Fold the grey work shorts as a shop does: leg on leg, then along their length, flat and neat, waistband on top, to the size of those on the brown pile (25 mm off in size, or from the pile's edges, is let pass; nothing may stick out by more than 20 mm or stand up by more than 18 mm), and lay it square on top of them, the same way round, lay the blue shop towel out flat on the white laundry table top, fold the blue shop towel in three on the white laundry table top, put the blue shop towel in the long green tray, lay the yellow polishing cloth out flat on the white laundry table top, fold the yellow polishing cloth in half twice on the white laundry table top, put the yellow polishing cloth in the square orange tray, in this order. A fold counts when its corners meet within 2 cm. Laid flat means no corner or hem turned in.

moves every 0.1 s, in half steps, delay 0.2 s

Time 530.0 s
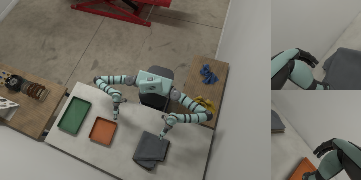C568 R423839319492594466480465409049t512508604i518570605m503570605e378825403 L519840275484594471549533581050t513492605i518430605m503429605e613821311

E644505
E626504
E601504
E570503
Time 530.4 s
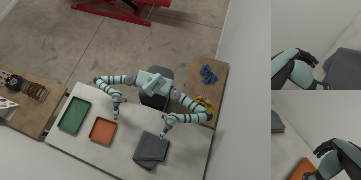C568 R423839319492594466480465409049t512508604i518570605m503570605e378825403 L519840275484594471549533581050t513492605i518430605m503429605e613821311

hold
hold
hold
hold
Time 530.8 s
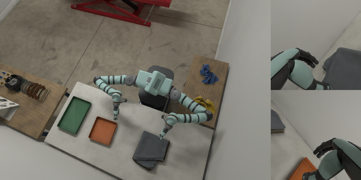C568 R423839319492594466480465409049t512508604i518570605m503570605e378825403 L519840275484594471549533581050t513492605i518430605m503429605e613821311

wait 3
R499494503 L502492504
R499482503e501492497 L504480507498500501500e503486505
R502466504e503474501 L504466507e501474506
R504454507e507460505 L504454507498500501500e497468504
